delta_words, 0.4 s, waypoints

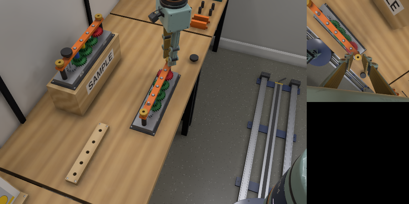R 64 766 839, 0 100 0, -34 0 94, 37. Camera 878, 0 78 62, 100 0 0

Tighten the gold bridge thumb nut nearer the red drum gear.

R right 0 ccw 39
